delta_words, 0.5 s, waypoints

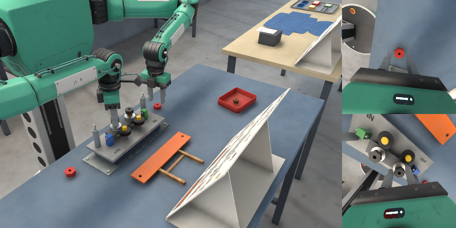R -192 597 826, 0 100 0, 19 0 -98, 35. L -62 666 1057, 0 100 0, 90 -1 -43, 42. Base. Camera 713, 0 57 82, 100 1 0

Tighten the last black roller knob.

R near 1 tipaway 0 close 19 L right 0 B500500500
